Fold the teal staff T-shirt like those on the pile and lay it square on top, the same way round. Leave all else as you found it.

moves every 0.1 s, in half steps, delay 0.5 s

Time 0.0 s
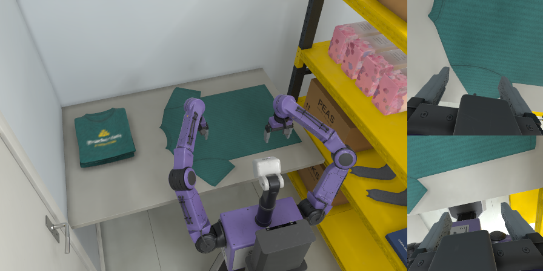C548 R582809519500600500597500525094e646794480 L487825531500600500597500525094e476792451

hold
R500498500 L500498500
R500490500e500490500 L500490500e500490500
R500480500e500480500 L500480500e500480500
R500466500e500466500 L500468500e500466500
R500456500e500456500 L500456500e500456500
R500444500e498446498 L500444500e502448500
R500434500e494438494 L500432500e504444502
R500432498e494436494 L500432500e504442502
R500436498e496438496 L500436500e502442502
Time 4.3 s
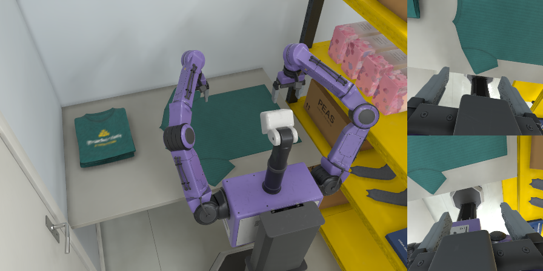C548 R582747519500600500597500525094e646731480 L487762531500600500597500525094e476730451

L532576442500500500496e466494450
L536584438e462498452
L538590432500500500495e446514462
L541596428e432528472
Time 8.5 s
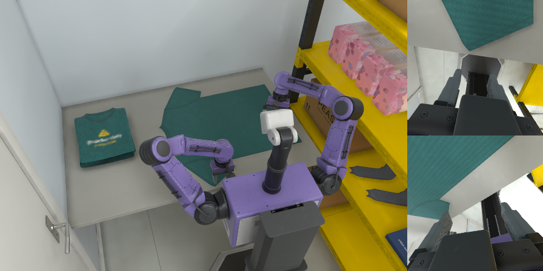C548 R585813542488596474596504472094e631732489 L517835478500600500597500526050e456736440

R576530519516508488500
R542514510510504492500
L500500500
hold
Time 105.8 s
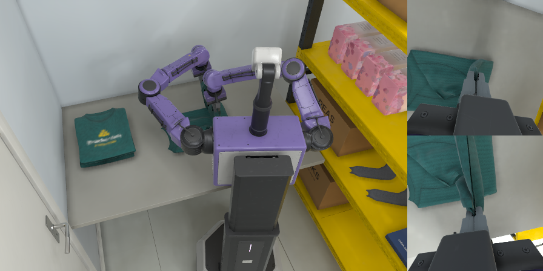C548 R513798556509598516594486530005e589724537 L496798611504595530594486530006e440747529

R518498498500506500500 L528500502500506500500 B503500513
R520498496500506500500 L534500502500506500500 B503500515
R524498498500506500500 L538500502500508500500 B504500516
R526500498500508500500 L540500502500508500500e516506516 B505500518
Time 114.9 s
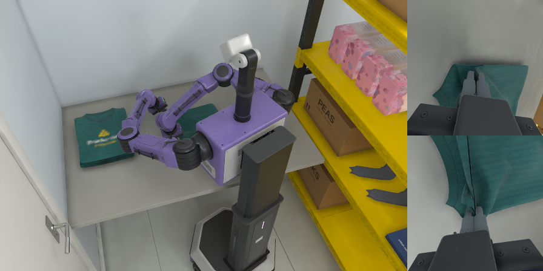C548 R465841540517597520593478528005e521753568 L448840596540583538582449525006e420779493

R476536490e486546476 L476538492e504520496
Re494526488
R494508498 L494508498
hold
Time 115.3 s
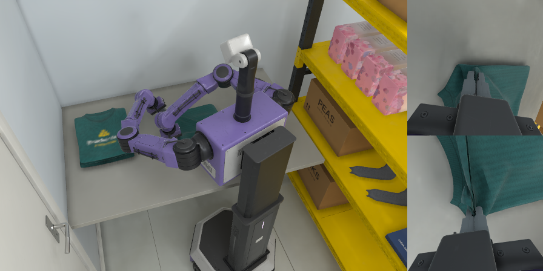C548 R460844539516597519593479528005e519758565 L444843595540584537583450525006e420781492

hold
hold
hold
R504500500500500500507 L502498502500500500506
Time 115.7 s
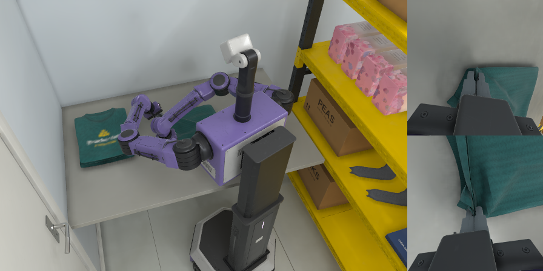C548 R457850538516597519594479528005e517764562 L440849593540584537583450525006e420783491

R508498502500500500519 L506496502500500500518
R512498504 L510492504
R510496504500500502500 L510492504500500502500
R498498500500500508500 L498494500496500508500
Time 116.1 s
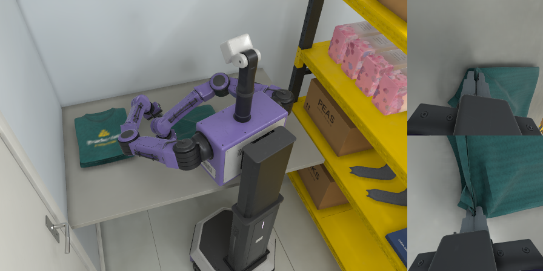C548 R457850538516597519594479528005e517764562 L440849593539584537583450525006e420783491

R484498494498500516500 L484498494494500516500
R472500490498500520500 L472498490492500524500
R466500490496500524500 L466498488492500528500
R464500488496500526500e506500512 L464498488492500528500
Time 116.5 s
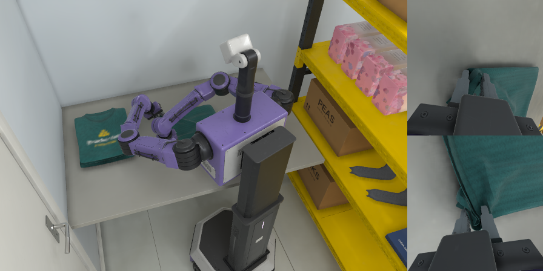C548 R458850538516597519594479528024e518763563 L441848594539584537583450525024e420783491

R466494490496500526508e508500514 L466496490490500528508
R478470492496500524500e514484524 L478474494490500530500e500482510
R490444498494500522508e522462534 L492446498488500534508e500452514
R502422500494500520500e530446542 L504424500488500536500e502440520
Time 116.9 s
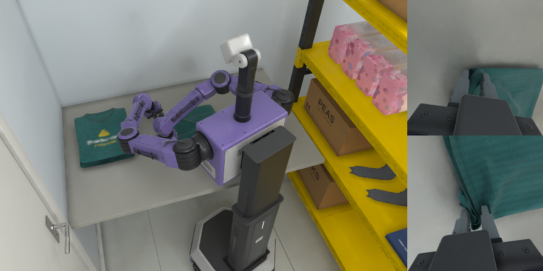C548 R455850538508598518595487529024e518762564 L438848593532588535587458526024e420781492

R514412504494500518500e536440546 L512414504488500536500e504430524
R544410510494500512500e552434556 L534414508492500528500
R576410521494500506504e570432568 L554414514494500518504
R600412527e587428571 L572416517496500510500
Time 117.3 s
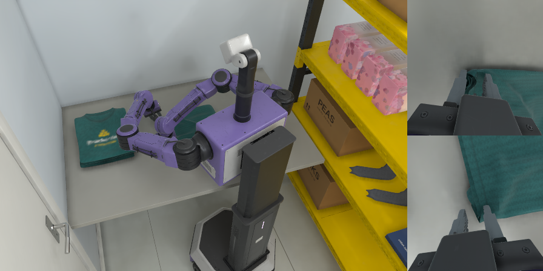C548 R451848536495599517596500529040e519762566 L434846591518594530592473528040e419776493

R612412531494498498500e594430567 L580416521498500508500
R614416531e598434559 L582420521498500506500
R610420529496500496504e600442551 L578422519498500506503
R602426527496500496500e600450543 L570428518
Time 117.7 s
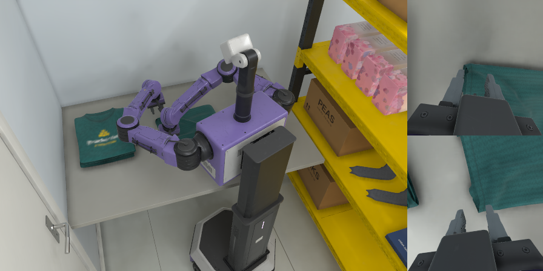C548 R454834537486598513595510528044e525753573 L436833592501597526595492529044e420767496

R596432525496500496500e596458535 L566432516498500504500
R586438523496500496500e592464529 L560440514
R578446521e584472521 L556446514
R566454520498500496500 L548454512498500502500
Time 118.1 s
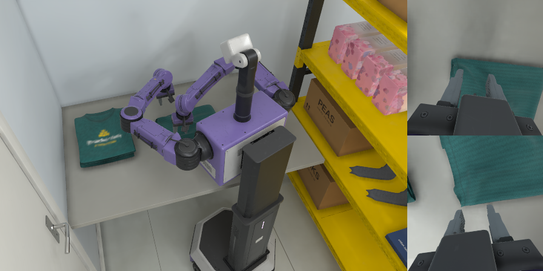C548 R473819542485598510595512529048e544739586 L450819596496597524596497529047e425757503

R556462516498500496503 L538462510498500502503
R536474510 L524474506
R520486506
hold
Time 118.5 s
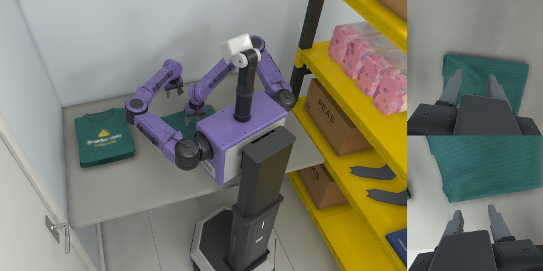C548 R485810546485599508595512529048e555734591 L459810598494597524596499529047e429753507

L500498500
hold
hold
hold
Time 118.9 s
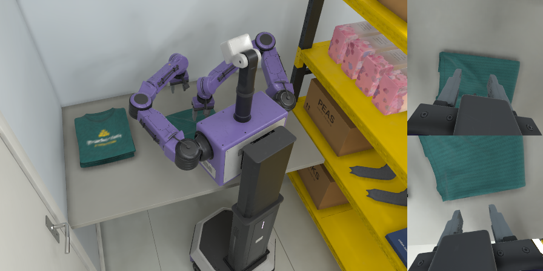C548 R494804548486599507595511529051e567731593 L465804599493597523596500529050e433748510

hold
hold
hold
B500500492
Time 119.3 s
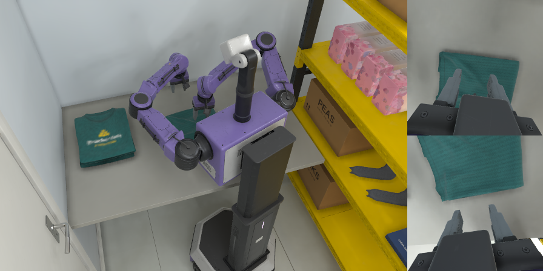C548 R494803548487599507595510528051e567730593 L465803599493597523596500529050e433748510

B500500478
L504500502 B500500461
R504500502 B500500448
B500500437
B500500430
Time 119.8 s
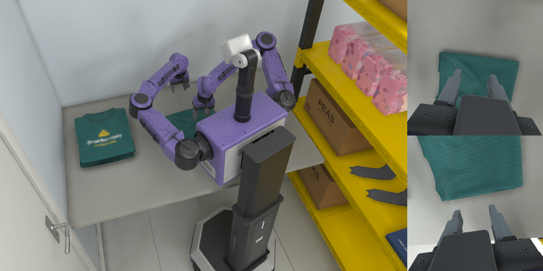C548 R494803548487599507595510528051e568730593 L466803600494597523596500528050e433748511

R502500500 L502498500 B500500427
B500500428
B500500433
B500500442
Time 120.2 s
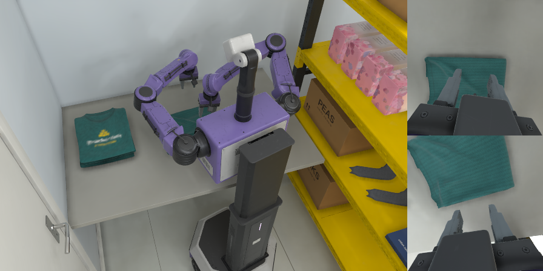C548 R503804553488599509598510517051e578730590 L480804608496597524599500517050e437748521

B500500454
R498498498 L496500498 B500500468
B500500484
R496498498 L494500500
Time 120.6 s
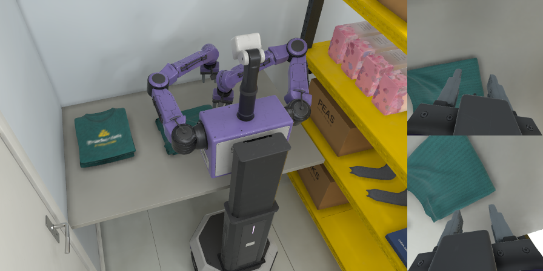C548 R521804561490599511599510493051e605731577 L512803619502597524600500494050e451748547

hold
hold
hold
hold
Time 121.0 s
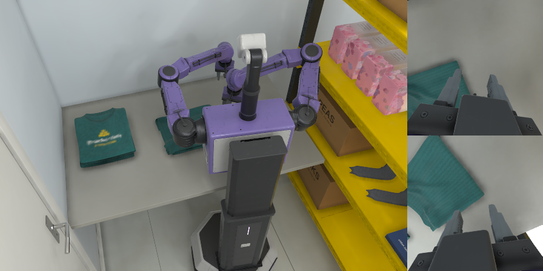C548 R530803562491599512598511483051e615730570 L527803621504597523599500484050e459748556

R500512500500496500500 L494512498500496502500
R496526500498490502500 L488526494500490504500
R494542500496484502500 L480542492498484506500
R494552502496480502500e500546520 L476550490498482506500
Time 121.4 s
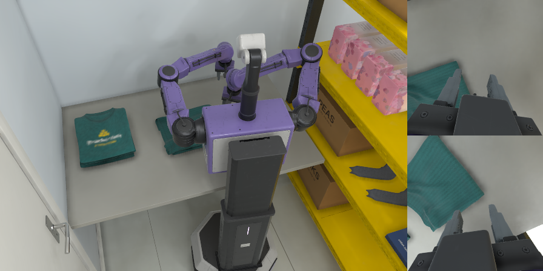C548 R529803562492599512598510483051e615730570 L526803621504597523599500484050e458748555

R494562502496478502500e500554522 L472560488498478508500
R494568502494476504500 L470566486498476508500
R492574502494474504500 L466572484498474508500e494520502
R492576502494472504500 L462576484496472510500e496522502
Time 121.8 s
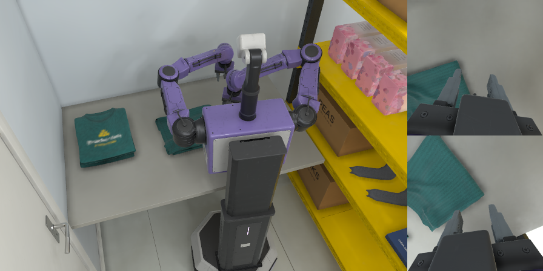C548 R529806562491599511599511487051e614733571 L525807620502597523599501488050e458748555

R492580502494470504500 L462578482496472510500e496524502
R492580500494470504500 L462578482496472510500e502522504
R492578502494470504500 L464576482498472510500e502524504
R492576500494472504500 L466574484498472510500
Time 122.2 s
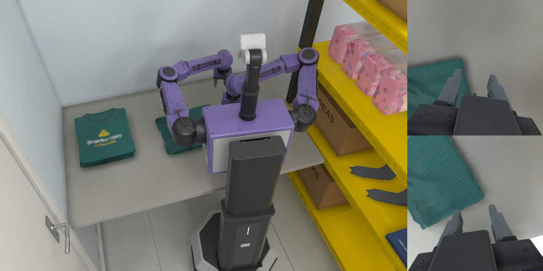C548 R528817563488599507599512500051e614741575 L520816619495597522600505500050e457750555

R492570500496474504500 L468568486498474508500
R494564500496476504500e500554504 L470564486498476508500
R494556502496480502500e498550504 L474554488498480508500
R496548502496482502500 L478548490498484506500
